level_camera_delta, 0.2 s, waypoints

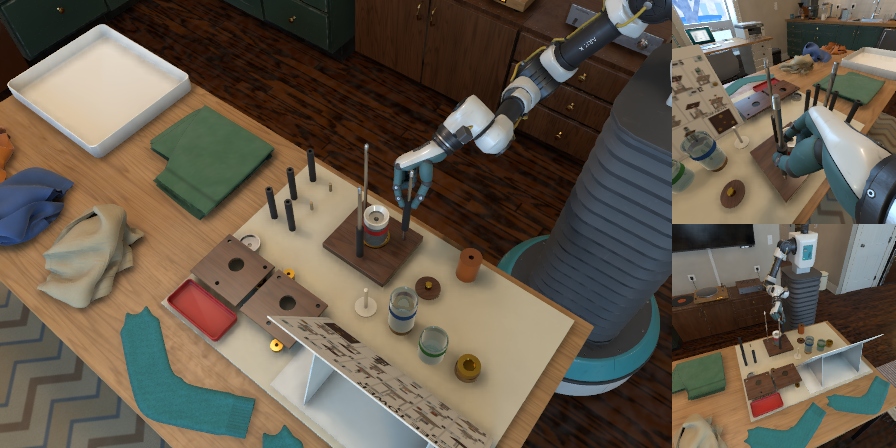R 124 1017 750, -13 77 -62, -99 -4 15, 4, tips 15 32 124, 16 59 125, 7 45 63, -10 43 56, -22 42 51. Base. Camera 1199, -3 83 56, 100 3 0

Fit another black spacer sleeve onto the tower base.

R501535501500500500496t500506499i501494498m500500500r500500500l500500500 B500500500
